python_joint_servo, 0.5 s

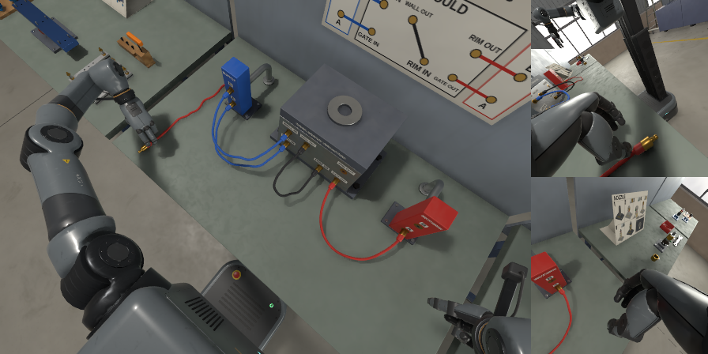R joints 91 111 -73 123 -84 96 -68, 412 -300 324, 4 35 -93, 22 -92 -34, 30, tips 17 23 123, 26 70 124, 6 70 124, -13 40 67. L joints 35 87 -83 40 -33 100 32, 335 607 66, -14 -6 -99, 14 99 -8, 31, tips 17 -23 124, 26 -70 125, 6 -71 125, -13 -41 67. Torso joints 715. Base. Camera 250 6 871, 27 21 -94, 62 -78 0
right.servo_j([1.585, 1.932, -1.274, 2.154, -1.458, 1.678, -1.192])
right.gripper.move(0.030)
right.move_thumb(0.017, 0.023, 0.123)
right.move_index(0.026, 0.070, 0.124)
right.move_middle(0.006, 0.070, 0.124)
right.move_ring(-0.013, 0.040, 0.067)
left.servo_j([0.617, 1.515, -1.443, 0.701, -0.570, 1.747, 0.553])
left.gripper.move(0.031)
left.move_thumb(0.017, -0.023, 0.124)
left.move_index(0.026, -0.070, 0.125)
left.move_middle(0.006, -0.071, 0.125)
left.move_ring(-0.013, -0.041, 0.067)
torso.move(0.715)
base.move(0.000, 0.000, 0.000)

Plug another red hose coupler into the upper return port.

right.move_index(0.025, 0.070, 0.124)
right.move_middle(0.006, 0.071, 0.124)
right.move_ring(-0.013, 0.041, 0.067)
left.servo_j([0.556, 1.413, -1.458, 0.525, -0.501, 1.768, 0.510])
left.move_thumb(0.017, -0.022, 0.124)
left.move_index(0.026, -0.071, 0.125)
